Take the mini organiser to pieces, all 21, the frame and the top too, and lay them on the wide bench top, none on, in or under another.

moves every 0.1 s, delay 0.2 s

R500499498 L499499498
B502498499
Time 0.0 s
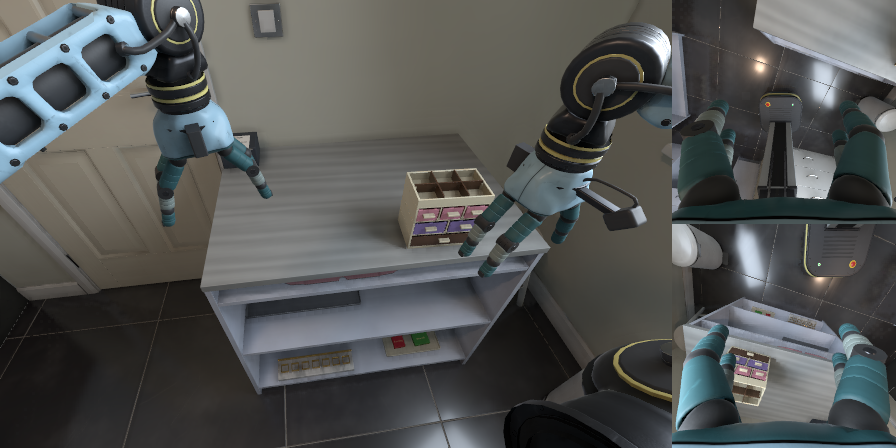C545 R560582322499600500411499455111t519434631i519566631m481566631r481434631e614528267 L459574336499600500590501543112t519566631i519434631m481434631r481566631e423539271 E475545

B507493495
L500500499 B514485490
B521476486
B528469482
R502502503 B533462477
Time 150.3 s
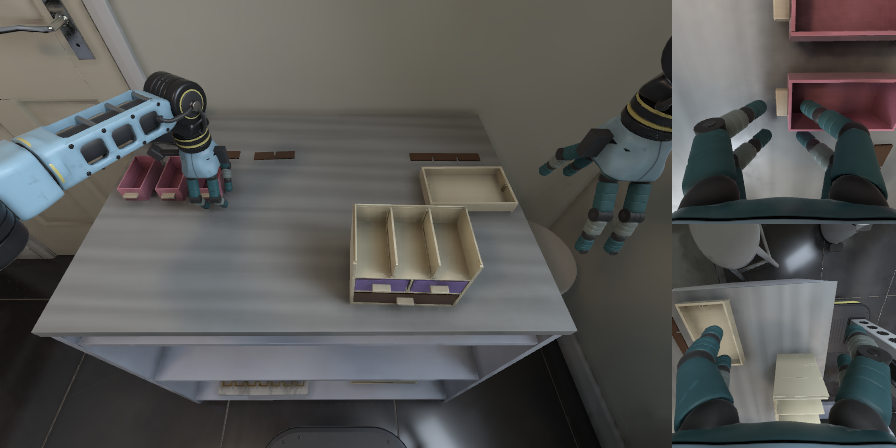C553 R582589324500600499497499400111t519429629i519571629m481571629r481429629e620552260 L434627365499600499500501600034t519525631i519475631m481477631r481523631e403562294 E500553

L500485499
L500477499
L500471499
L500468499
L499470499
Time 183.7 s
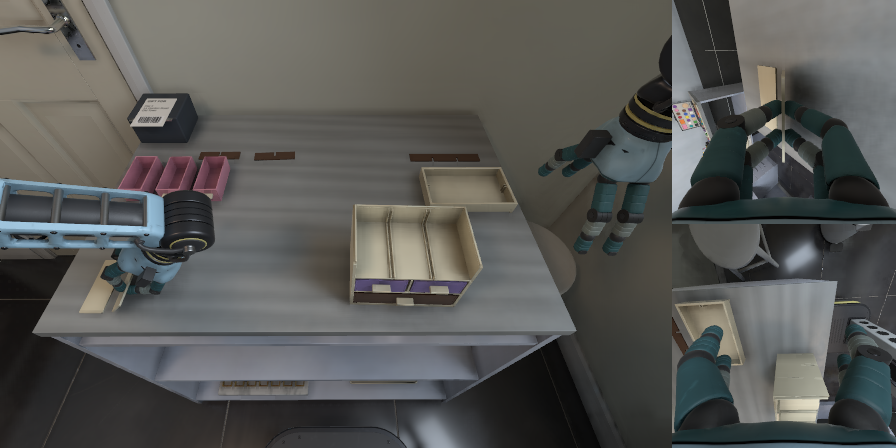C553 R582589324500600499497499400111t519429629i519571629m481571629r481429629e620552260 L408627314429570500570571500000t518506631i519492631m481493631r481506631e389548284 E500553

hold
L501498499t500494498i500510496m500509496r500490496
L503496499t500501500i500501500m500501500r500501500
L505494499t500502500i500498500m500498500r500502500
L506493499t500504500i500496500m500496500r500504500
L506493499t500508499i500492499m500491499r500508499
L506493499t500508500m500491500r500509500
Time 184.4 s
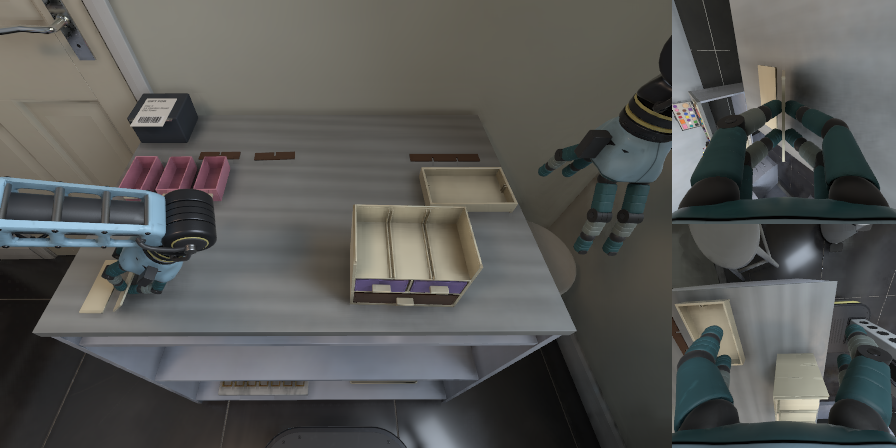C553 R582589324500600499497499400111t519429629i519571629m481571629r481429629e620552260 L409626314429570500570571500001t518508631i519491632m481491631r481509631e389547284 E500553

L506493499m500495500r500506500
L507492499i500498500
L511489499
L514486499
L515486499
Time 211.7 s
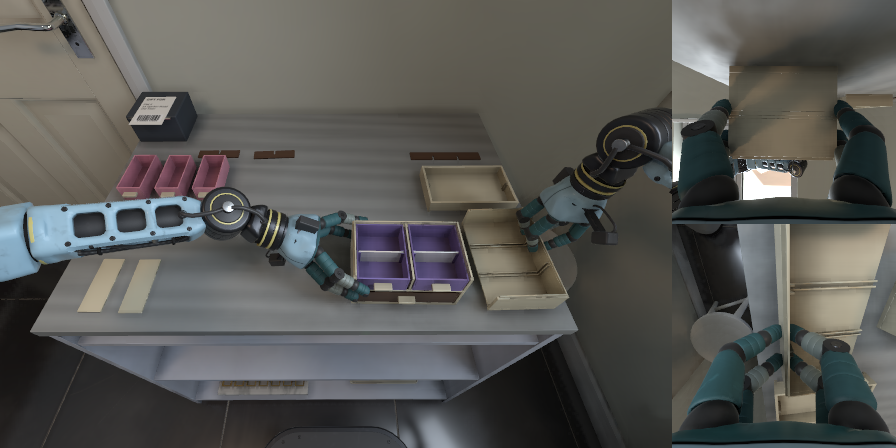C553 R590619331488599500401488499000t519492631i519507631m481508631r481493630e623556260 L510616321588547496504501600104t519558632i519438632m481432629r481565631e397565286 E500553

R500503499
R499503499
R499503499
R499504499
R499504499
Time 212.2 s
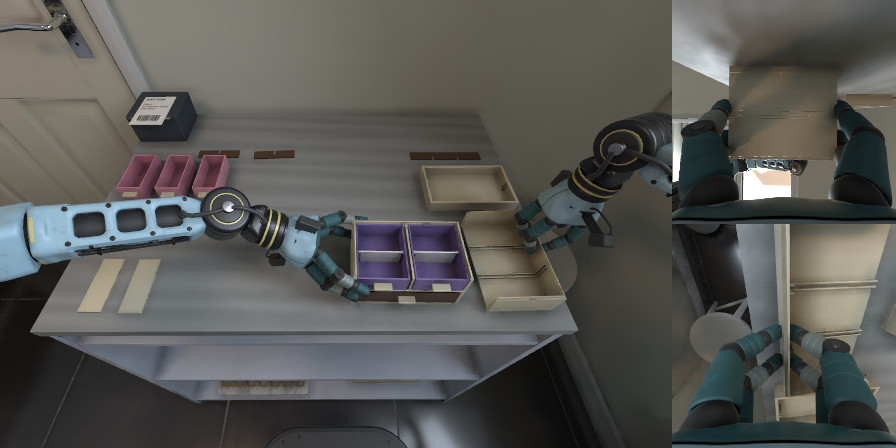C553 R590621332488599500401488499000t519492631i519507631m481508631r481493630e623556260 L510616320588547496504501600104t519558632i519438632m481432629r481565631e397565286 E500553

R499504498
R499504499
R500504499
R500504499
R500499499
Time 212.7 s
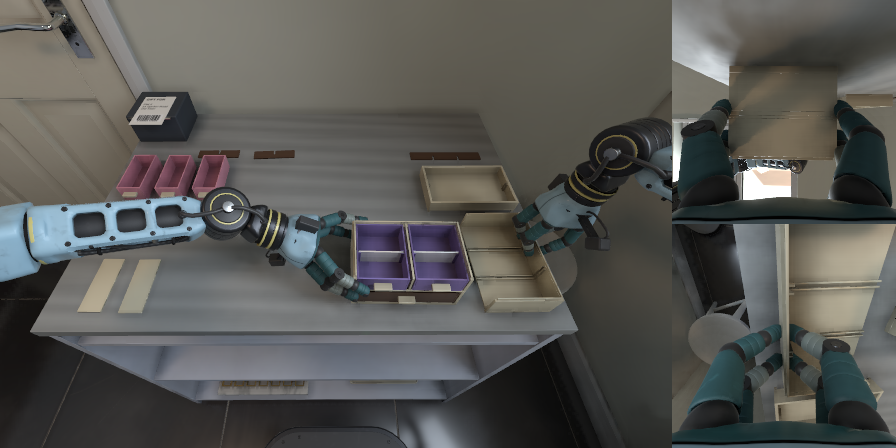C553 R590623331488599500401488499000t519492631i519507631m481508630r481493630e623556260 L510616320588547496504501600104t519558632i519438632m481432629r481565631e397565286 E500553

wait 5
Rt500510495i500479488m500480489r500516492
Rt500502499i500495498m500495498r500504499
Rt500498500i500502500m500502500r500498500
Rt500497500i500504500m500504500r500497500
Rt500494500i500508500m500506500r500493500 Li499538504
Rt500488500i500513499m500512500r500488500
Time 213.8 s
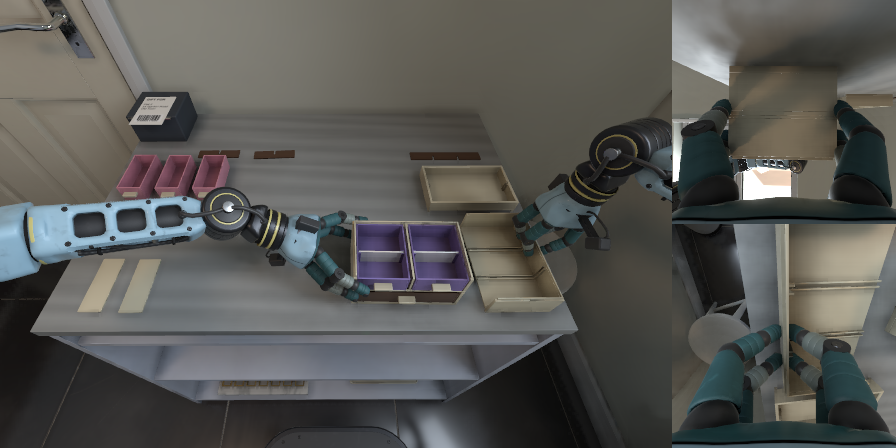C553 R590623331488599500401488499001t519491631i519509632m481509631r481492631e623557260 L510616321588547496504501600104t519558632i519438632m481432629r481565631e397565286 E500553

Rt500491500i500510499m500509500r500490500
Ri500505499m500506500r500494500
Ri500501500
hold
R499498499
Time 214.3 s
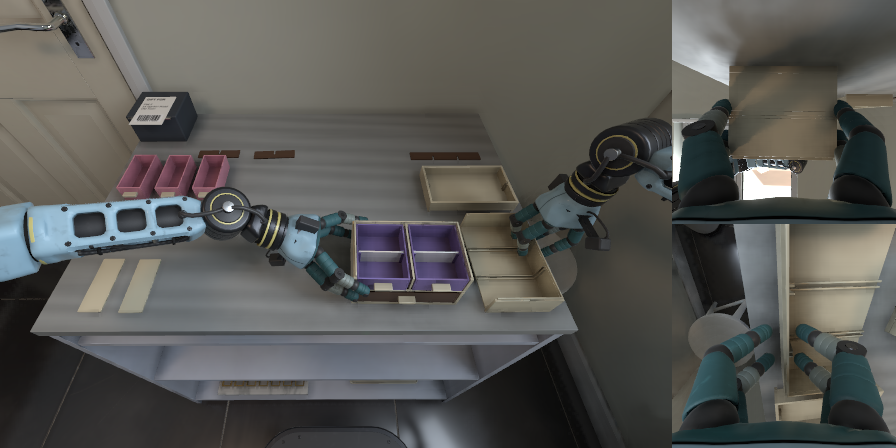C553 R590623331488599500401488499024t519480631i519520631m481520631r481480631e623557260 L510616321588547496504501600104t519558632i519438632m481432629r481565631e397565286 E500553

R500493499
R501487499
R502479499
R502474499
R502470499
R501470499
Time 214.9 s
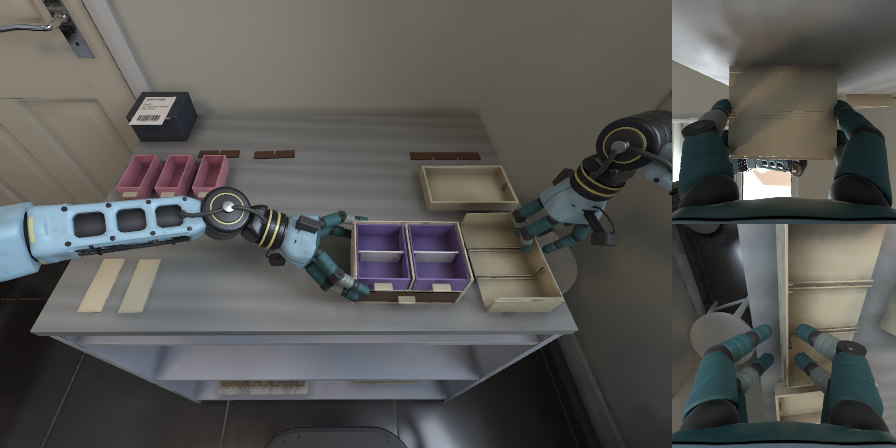C553 R590619331488599500401488499024t519480631i519520631m481520631r481480631e623556260 L510616321588547496504501600104t519558632i519438632m481432629r481565631e397565286 E500553

R500471498500499500500
R499476497500496500500
R499481497500491500500
R498487497501486499500
R498490498501482499500
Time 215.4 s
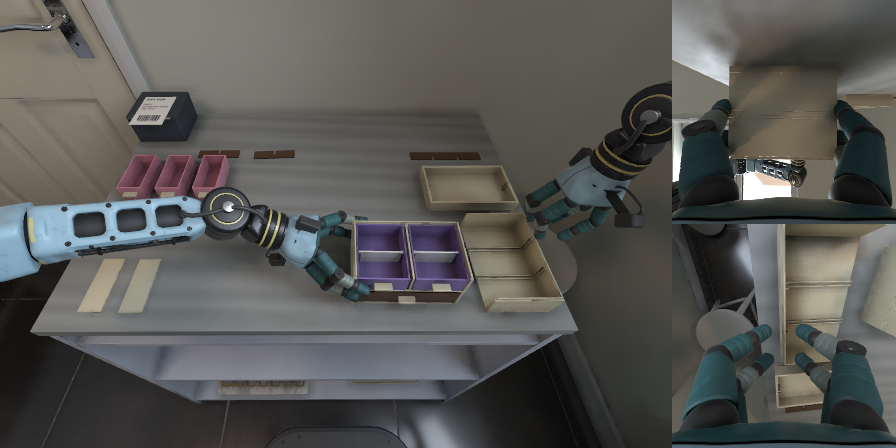C553 R590608331488599500401488497024t519480631i519520631m481520631r481480631e623554259 L510616321588547496505501600104t519558632i519438632m481432629r481565631e397565286 E500553

R497491498501479499500
R497491498501477499500
R496491497501476499500
R496490497501476498500
R496490496501476498500
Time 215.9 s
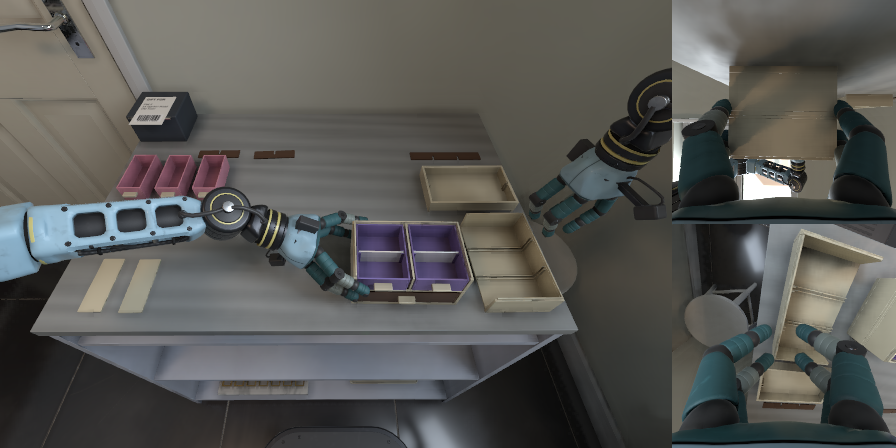C553 R590605330489599499405489472024t519480631i519520631m481520631r481480631e623553260 L510616321588547496505501600104t519558632i519438632m481432629r481565631e397565286 E500553

R496489496502476498500
R495489496502475499500
R495488496502475499500
R495488496501475499500
R496489496501476499500
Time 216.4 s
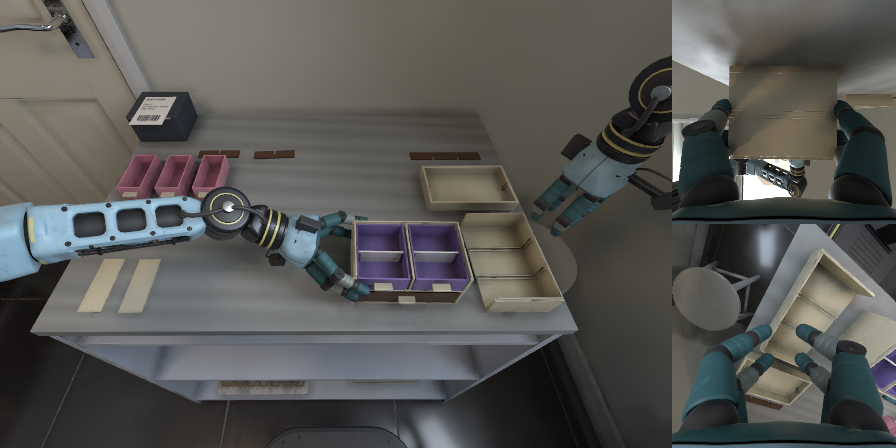C553 R588601329492600498419492442024t519480631i519520631m481520631r481480631e623553260 L510616321588547496505501600104t519558632i519438632m481432629r481565631e397565286 E500553

R496489496501476499500
R495489497501476499500
R495489496501476498500
R495489496501476498500
R495489496502476498500
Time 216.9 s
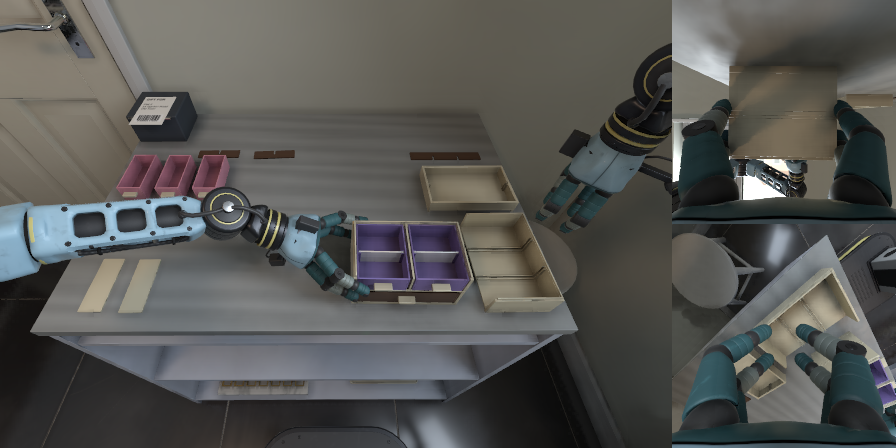C553 R587596328495600497444494417024t519480631i519520631m481520631r481480631e623552261 L510616321588547495505501600104t519558632i519438632m481432629r481565631e397565286 E500553

R496489496502475499500
R496489496502475499500e499495501
R496490496501476499500
R496490496501477499500
R496491496501480499500
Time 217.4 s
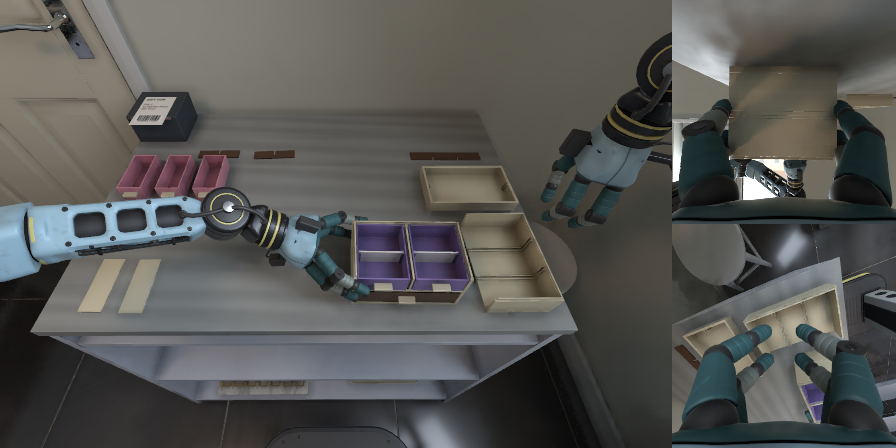C553 R586593327497600498471497404024t519480631i519520631m481520631r481480631e623551261 L510616321588547495505501600104t519558632i519438632m481432629r481565631e397566286 E500553

R497492497501483499500
R497494498501487499500
R498496498
R498498498500495500500
hold
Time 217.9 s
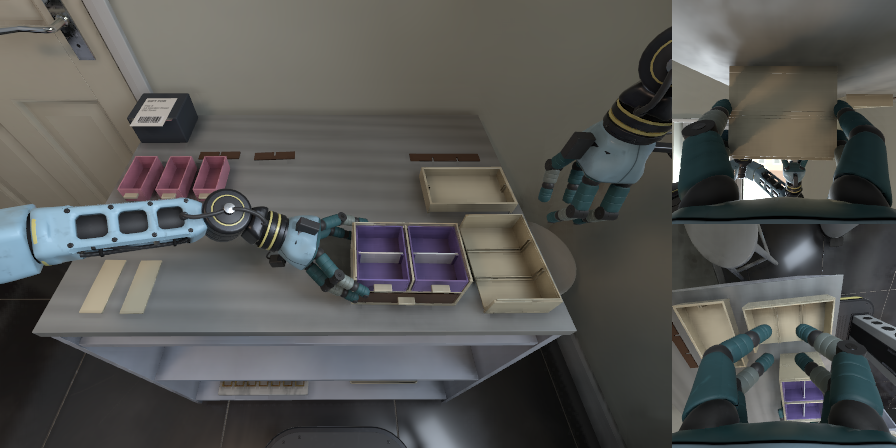C553 R581592327499600499495499400024t519480631i519520631m481520631r481480631e619552262 L506618321588547496504501600104t519558632i519438632m481432629r481565631e393567286 E500553

R500499499
R500499499
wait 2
Lt500487502i499525504m500511503r500487503
Lt500497501i500506502m500502501r500497501
Lt500502500i500498500m500498500r500502500
Lt500503500i500496499m500496499r500504499
Lt500508498i500494497m500495498r500506498
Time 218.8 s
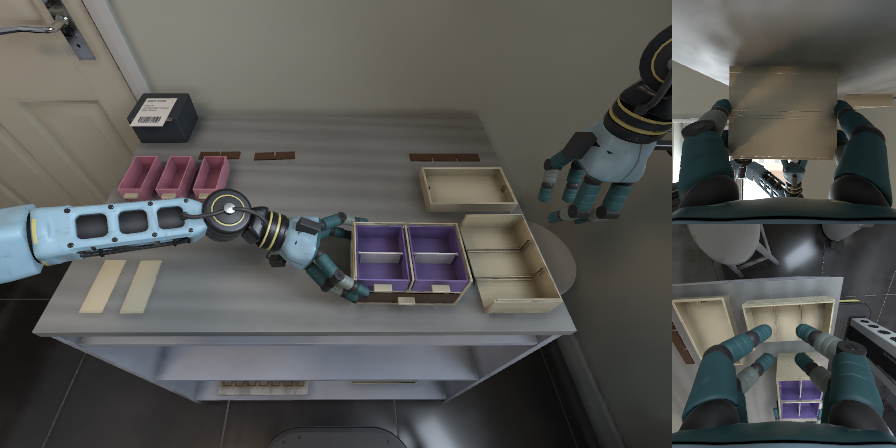C553 R580592327499600498498498400024t519480631i519520631m481520631r481480631e619552262 L506618321588547496504501600105t519559632i519438632m481432629r481565631e393567286 E500553

Lt500515494i500488493m500493496r500510494
Lt500512495i500491495m500495497r500510494
Li500495497m500499499r500504497
Li500499499r500499500
Lm500502501
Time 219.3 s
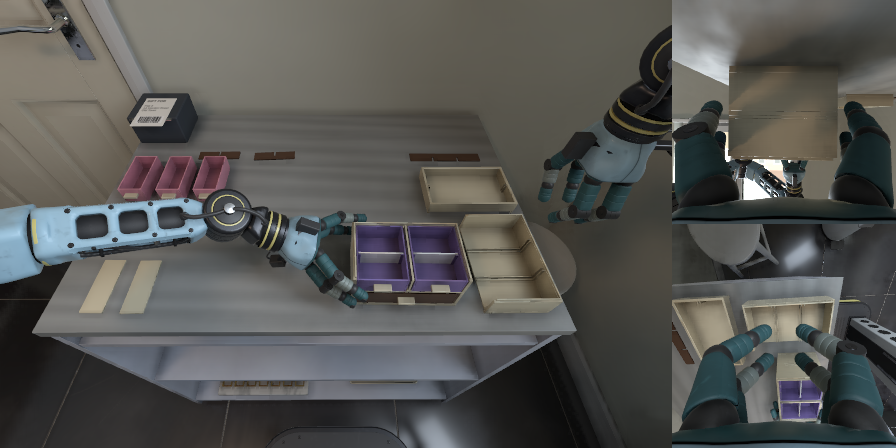C553 R580592327499600498498498400024t519480631i519520631m481520631r481480631e619552262 L506618321588547496504501600112t519572628i519427627m481424625r481575626e393568286 E500553

L498499499t500500499
L494497499
L490494500
L485491500
L482489500
L479488500
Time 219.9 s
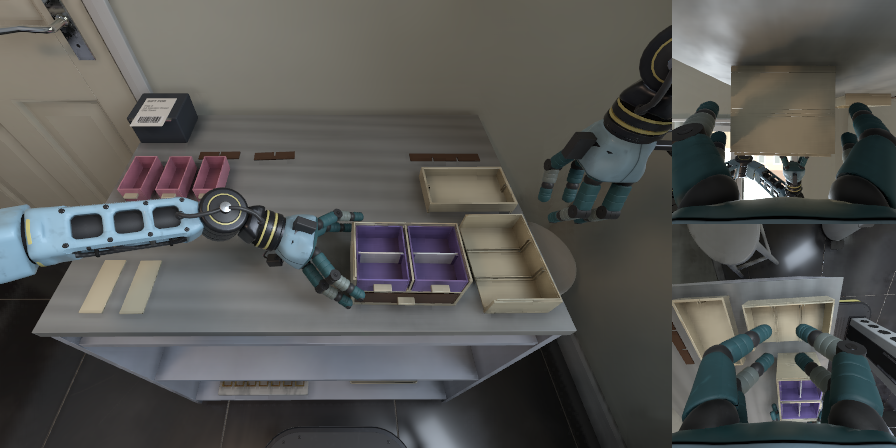C553 R580592327499600498498498400024t519480631i519520631m481520631r481480631e618552262 L504617321588547496504501600112t519574626i519426626m481425626r481575626e392567285 E500553

L478488501
L476486500
L475485500
L473483500
L473482500
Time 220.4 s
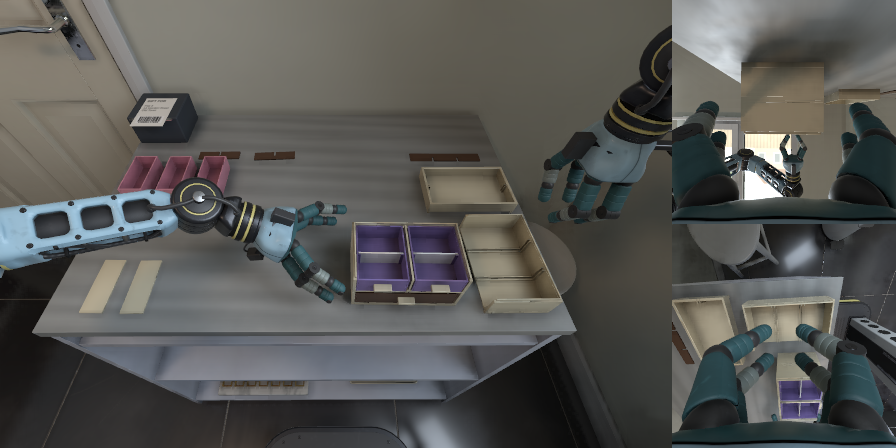C553 R580592327499600498498498400024t519480631i519520631m481520631r481480631e619552262 L496613321588547496504501600112t519574626i519426626m481425626r481575626e387565281 E500553

L476484500
L482488499
L489492499
hold
hold
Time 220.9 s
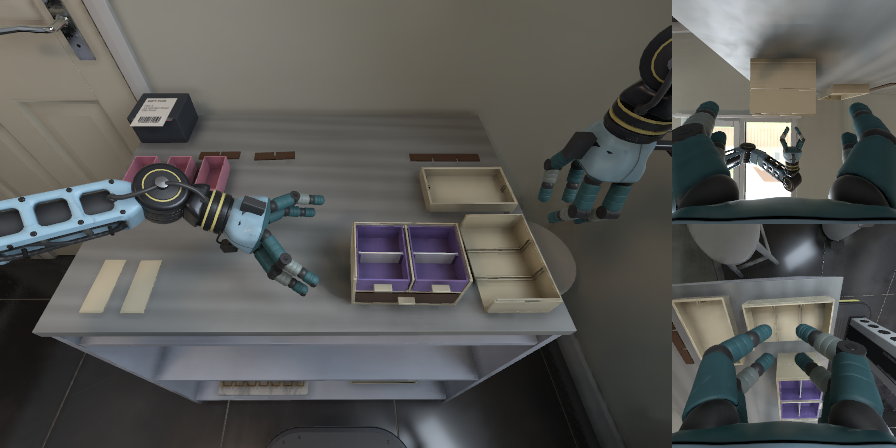C553 R580592327499600498498498400024t519480631i519520631m481520631r481480631e619552262 L487607322588547496504501600112t519574626i519426626m481425626r481575626e382562275 E500553

hold
L500498499500500502500t500500501i500501501m500503502r500499501
L501497499500500504500t500490505i500510505m500512505r500489505
L503494499500499507500m500512505
L505491498500499511500t500488504i500511504m500511504r500489504
L507488498501499515500t500489502i500510502m500511502r500490502
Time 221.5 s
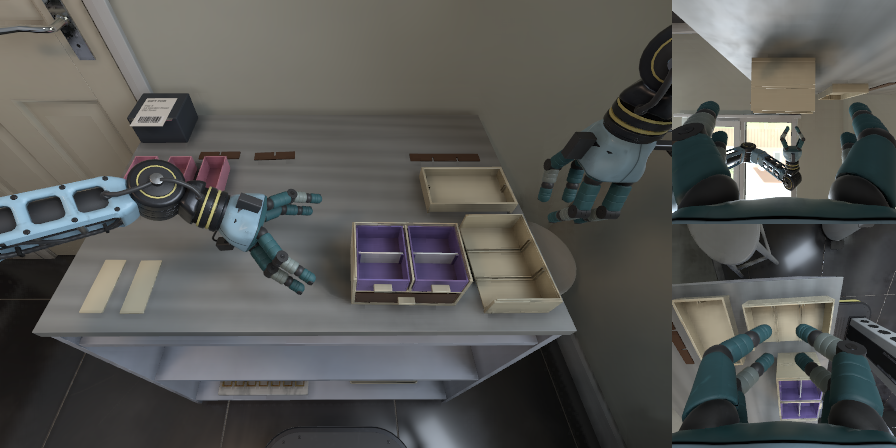C553 R580592327499600498498498400024t519480631i519520631m481520631r481480631e619552262 L487606322587548496504501600112t519573627i519428627m481428628r481573627e381561274 E500553

L509485497501500519500t500487501i500513501m500513501r500486501
L511483497501500522500t500488500i500512500m500512500r500487500
L512482498501499524500t500490500i500511500m500510500r500488500
L513481498501499524500t500490500i500510500m500510500r500489500e528457525
L515482498501499525500t500489500i500511500m500511500r500488500
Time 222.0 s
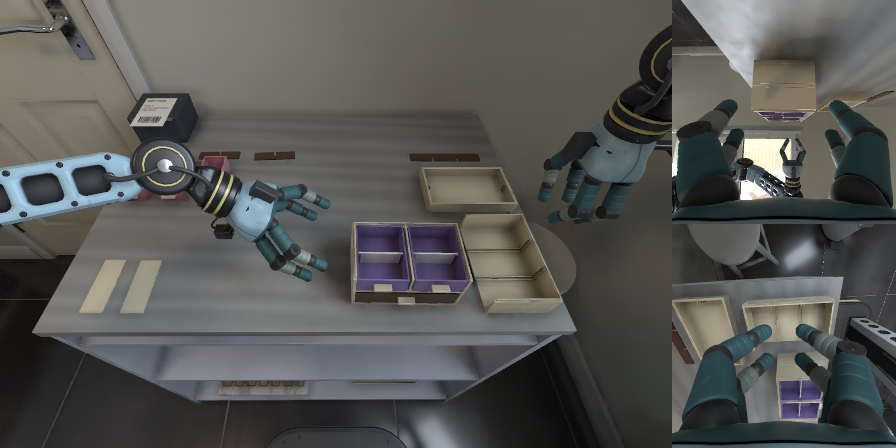C553 R580592327499600498498498400024t519480631i519520631m481520631r481480631e619552262 L489602321576564496503501600092t519553632i519445632m481446632r481554631e384553279 E500553

L516484498501499525500t500489500i500511500m500510500r500488500
L518486498501499525500t500489500i500511500m500510500r500488500
L521488498501499525500t500489500i500511500m500511500r500488500
L525491498501499524500t500488500i500511500m500511500r500488500
L530494499501500524500t500487500i500512500m500512500r500488500
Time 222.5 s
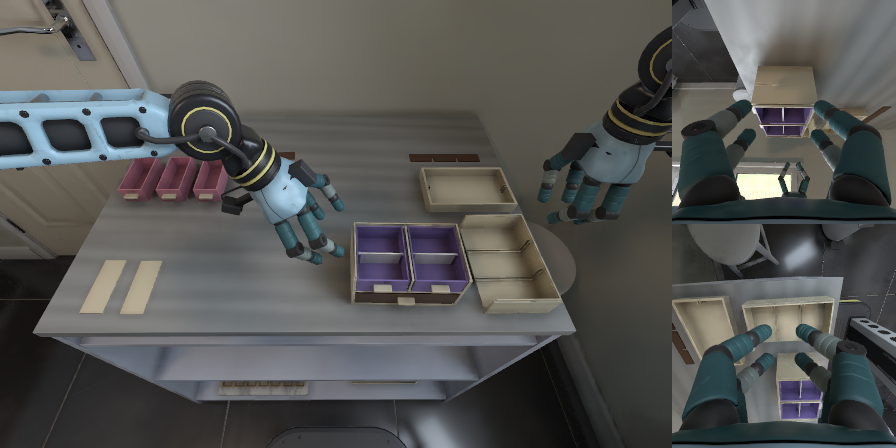C553 R580592327499600498498498400024t519480631i519520631m481520631r481480631e619552262 L494597321552586498502502600061t519537632i519460631m481460632r481538631e396537288 E500553

L534497499501500524500t500487500i500512500m500513500r500488500
L536499498501500524500t500494500i500513500m500513500r500488500
L535500497501500523500t500494499i500508499m500507499r500494499
L529501497502500520500i500506499m500507499r500495499
L522503497502500516500t500496499i500504499r500497499
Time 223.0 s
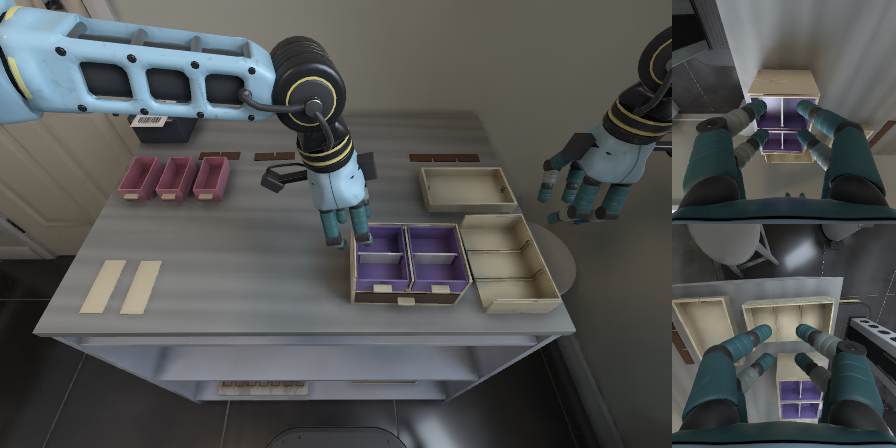C553 R580592327499600498498498400024t519480631i519520631m481520631r481480631e618552262 L506596321518598498501502600026t519520632i519478632m481478632r481520631e427525297 E500553

L517507497501500511500t500493498i500509497m500510497r500491497
L514512498t500498499i500503499m500503499r500497499
L510517498t500494498i500509497m500509497r500491497
L506520499t500503502i500498502m500497502r500503502
L502520499t500503502
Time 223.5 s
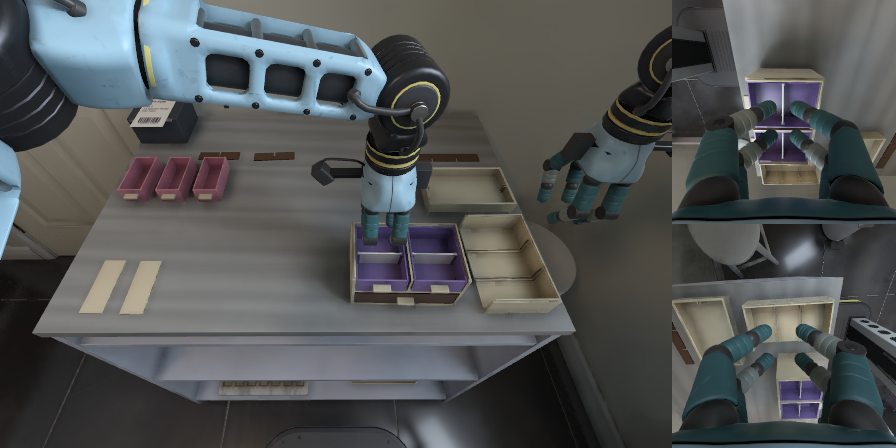C553 R580592327499600498498498400024t519480631i519520631m481520631r481480631e618552262 L514598320500600499501501600012t519513630i519485629m481486630r481513629e442526298 E500553

L500517499m500495502
L499512499t500502500
Li500499500
hold
hold
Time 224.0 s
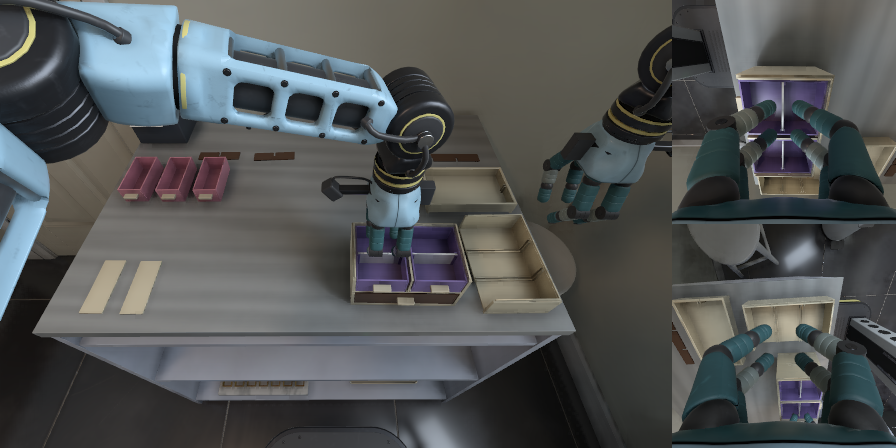C553 R580592326499600498498498400024t519480631i519520631m481520631r481480631e618552262 L515605320500600499501501600016t519516631i519484631m481484631r481516631e443528299 E500553

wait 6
L498501499
L498503499
L498505498
L499506498
L499507498
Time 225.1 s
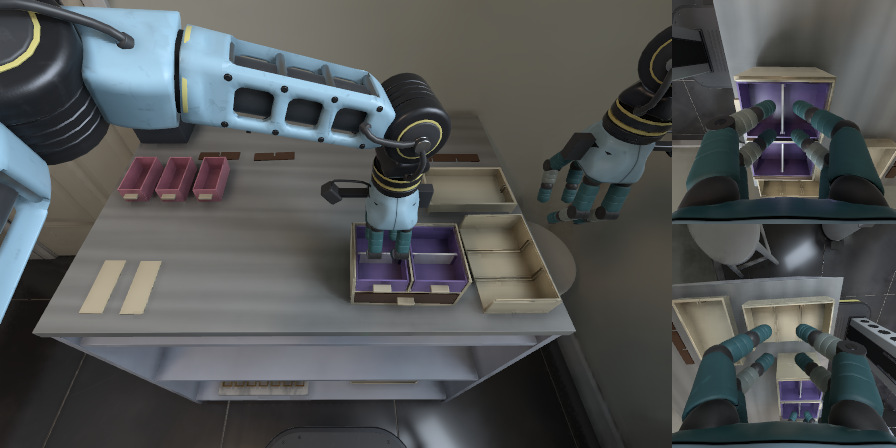C553 R580592327499600498498498400024t519480631i519520631m481520631r481480631e618552262 L515606320500600499501501600017t519516631i519484631m481484631r481516631e443529299 E500553

L499508499
L498508499
L498508498
L498508498
L499507498
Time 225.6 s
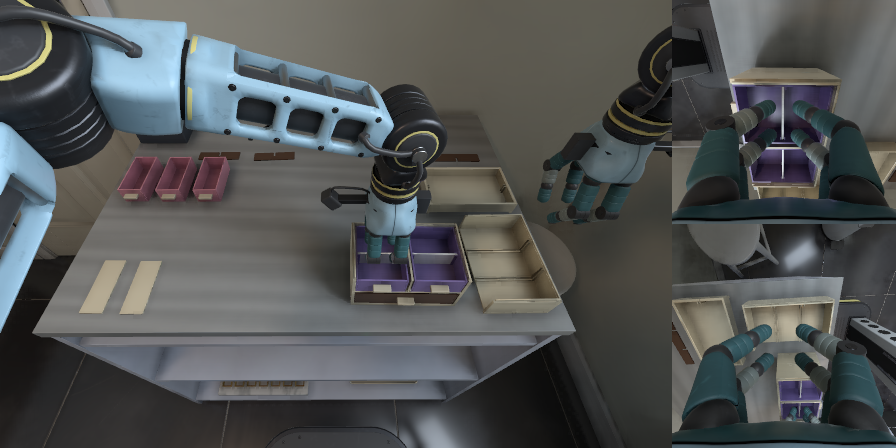C553 R580592327499600498498498400024t519480631i519520631m481520631r481480631e618552262 L515609320500600499501501600017t519516631i519484631m481484631r481516631e444530300 E500553

L499507499
L499507499
L499507499
L499507499
hold
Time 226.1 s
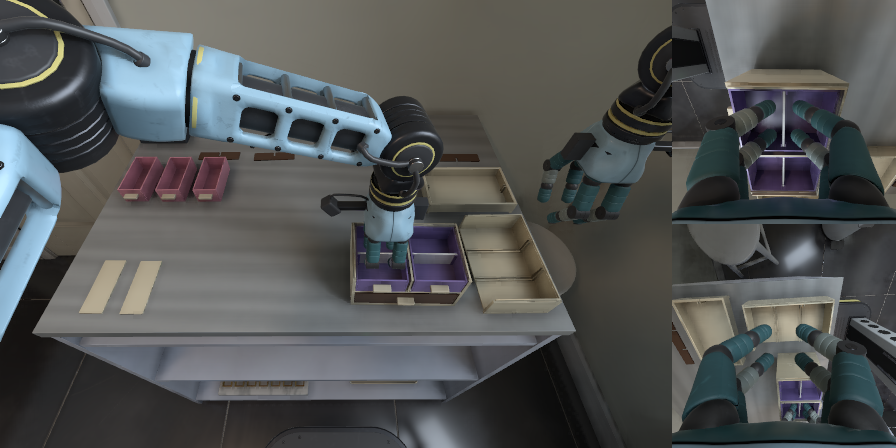C553 R580592327499600498498498400024t519480631i519520631m481520631r481480631e618552262 L514612320500600499501501600017t519516631i519484631m481484631r481516631e444531300 E500553

hold
hold
hold
Lt500497500i500504500m500504500r500496500
Lt500495500i500505500m500505500r500495500
Li500505500m500505500r500495500
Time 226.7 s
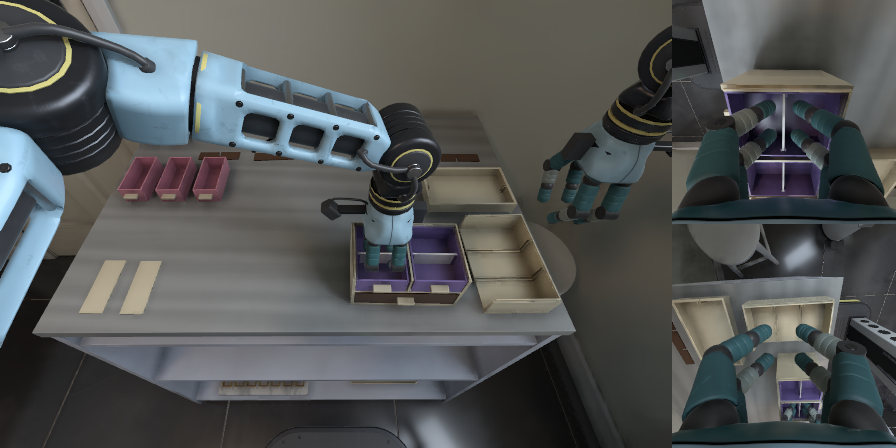C553 R580592326499600498498498400024t519480631i519520631m481520631r481480631e618552262 L515614320500600499501501600017t519516631i519484631m481484631r481516631e444532300 E500553

Lt500495500i500505500m500505500r500495500
Lt500495500i500505500m500505500r500495500
Lt500495500i500505500m500505500r500495500
Lt500495500i500505500m500505500r500495500
Lt500499499i500502499m500502499r500498499
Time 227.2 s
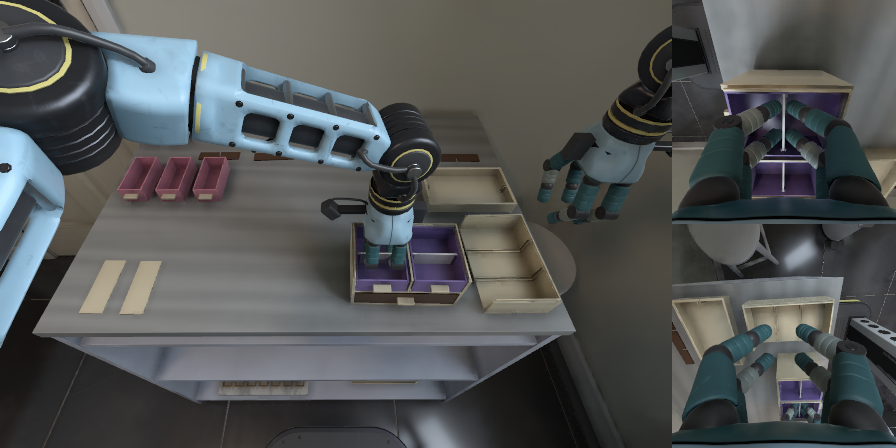C553 R580592326499600498498498400024t519480631i519520631m481520631r481480631e618552262 L514614320500600499501501600002t519509631i519491631m481491631r481509631e444532300 E500553

Lt500495497i500509495m500509495r500491495
Lt500491494i500516491m500516491r500484491
Lt500488494i500519490m500519490r500482490
Li500517491
hold
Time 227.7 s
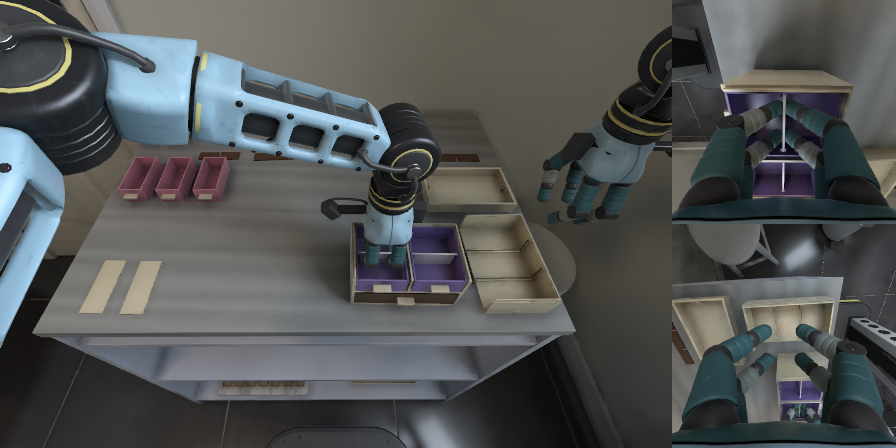C553 R580592327499600498498498400024t519480631i519520631m481520631r481480631e618552262 L514614320500600499501501600000t519507630i519493630m481493630r481507630e444532300 E500553

hold
L499499499t500490495
L499496499
L499494499
L499492499
L499492499
L499492499
L499492499
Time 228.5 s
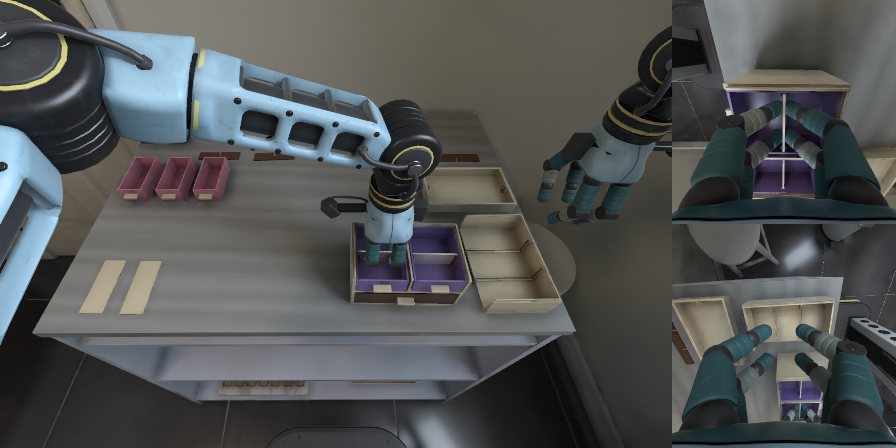C553 R580592326499600498498498400024t519480631i519520631m481520631r481480631e618552262 L514612320500600499501501600000t519507630i519493630m481493630r481507630e444531300 E500553

L499492499
L499492499
L499492499
L499492499
L499491499
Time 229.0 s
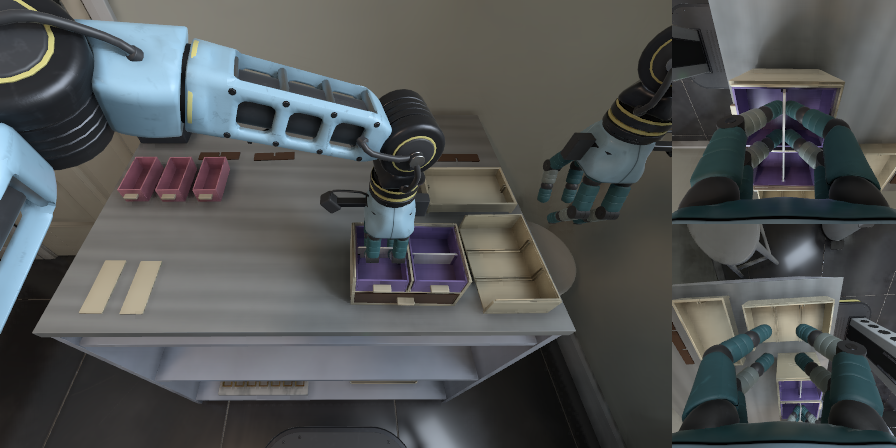C553 R580592326499600498498498400024t519480631i519520631m481520631r481480631e618552262 L514610320500600499501501600000t519507630i519493630m481493630r481507630e443530300 E500553

L499491499
L499491499
L499492499
L499492499
L499493499
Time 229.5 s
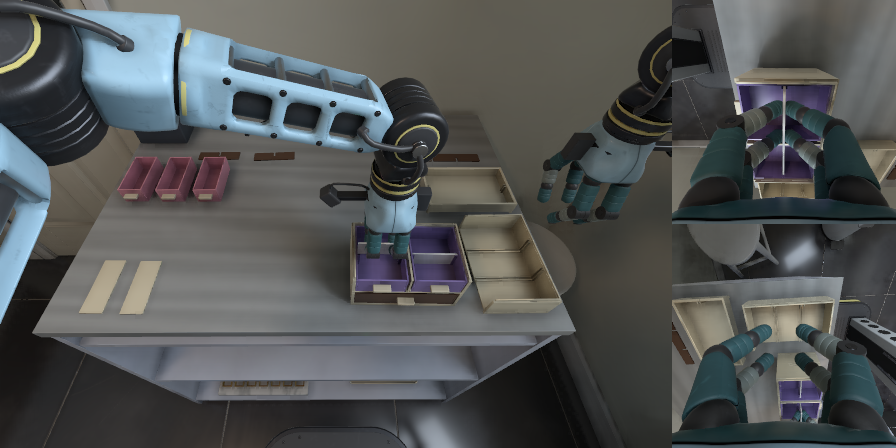C553 R580592327499600498498498400024t519480631i519520631m481520631r481480631e618552262 L514606320500600499501501600000t519507630i519493630m481493630r481507630e443529299 E500553

hold
L499497499
hold
hold
hold
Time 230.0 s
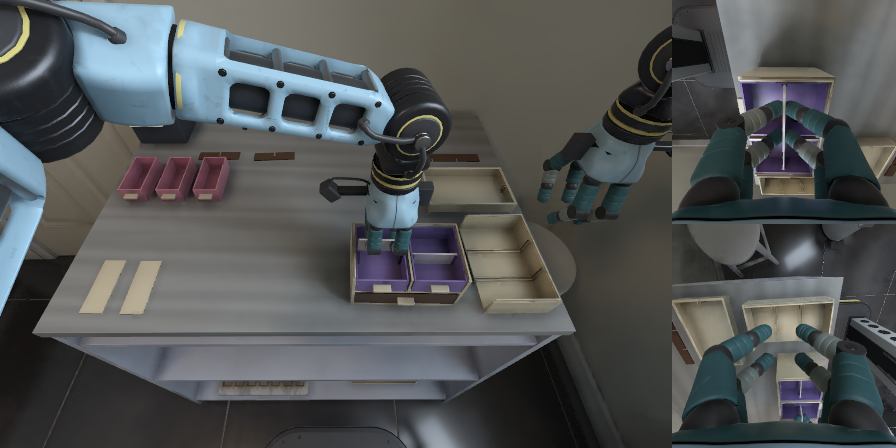C553 R580592327499600498498498400024t519480631i519520631m481520631r481480631e618552262 L514604320500600499501501600000t519507630i519493630m481493630r481507630e443528299 E500553

L499494499
L499488499
L497479500
L493473500
L482477503e485487495
L470485506
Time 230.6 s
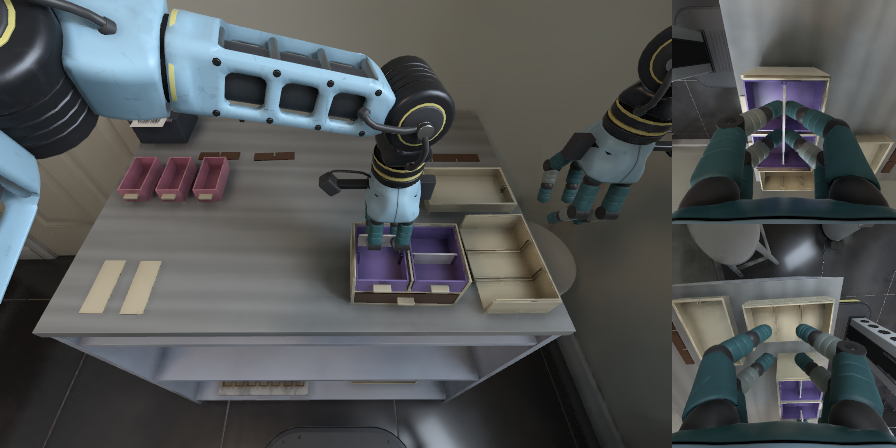C553 R580592326499600498498498400024t519480631i519520631m481520631r481480631e618552262 L514601320500600499501501600000t519507630i519493630m481493630r481507630e442527299 E500553

L454494511
L442500513
L434504515
L430506515
L430507515502500501500
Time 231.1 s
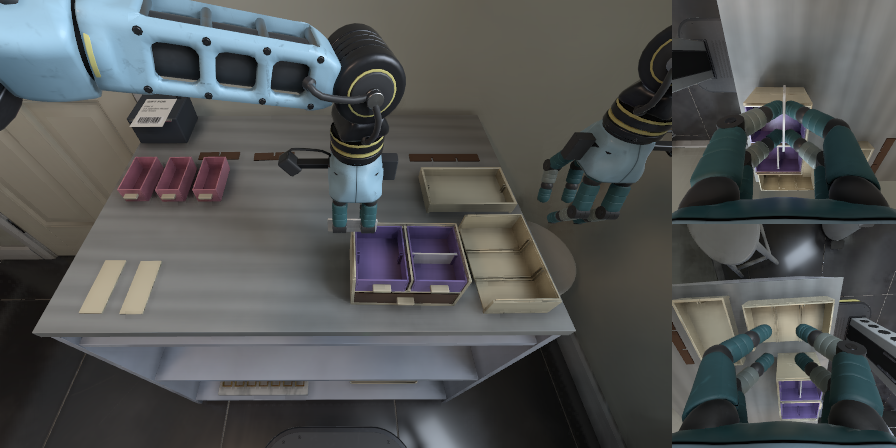C553 R580592327499600498498498400024t519480631i519520631m481520631r481480631e618552262 L500596324500600499501501600000t519507630i519493630m481493630r481507630e431523297 E500553

L431509514504500501500
L434510513510500501500
L437511511516500501500
L436512511519499501500e449502468
L433513511520499501500
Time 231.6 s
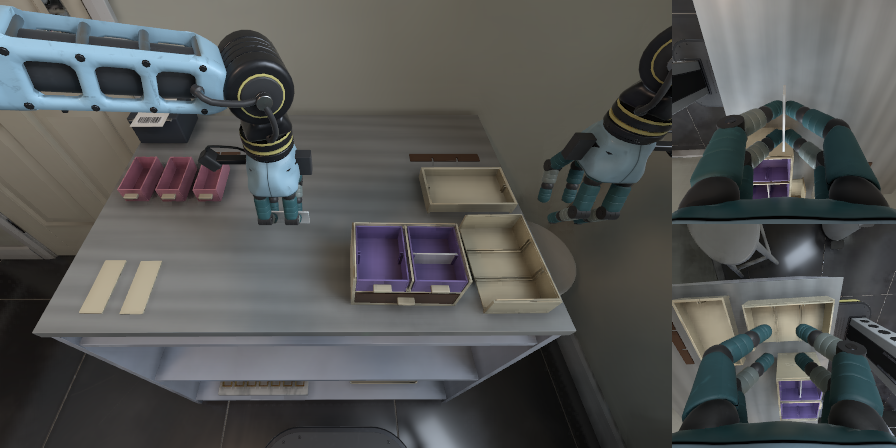C553 R580592326499600498498498400024t519480631i519520631m481520631r481480631e618552262 L474599330500600505501495600000t519507630i519493630m481493630r481507630e410524292 E500553

L431514510519500500500e445518460
L430514510518500500500e443535457
L430514511518500500500e444545453
L429514512518499501500e450551448
L428514513519499501500
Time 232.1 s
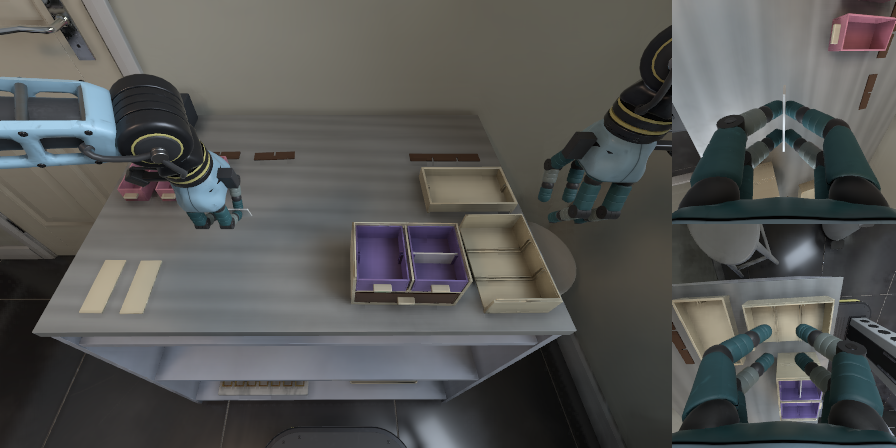C553 R580592327499600498498498400024t519480631i519520631m481520631r481480631e618552262 L449604335501595530500470595000t519506630i519493630m481494630r481506630e389529278 E500553

L428515513519499501500
L428515513519499501500t500491496i500517491r500482490
L428515513519499501500
L431514513518499501500
L437513511517499501500e492520457
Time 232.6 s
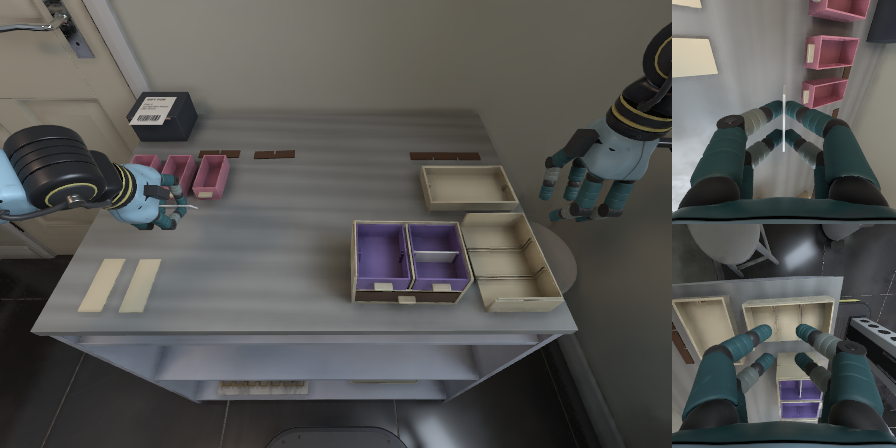C553 R584590326499600498498498400024t519480631i519520631m481520631r481480631e623551262 L424607342501584554500446584000t519506630i519494630m481494630r481506630e375547252 E500553

L452511509515499501500
L466508505513499501500
L476508504
L480508503
L483511503
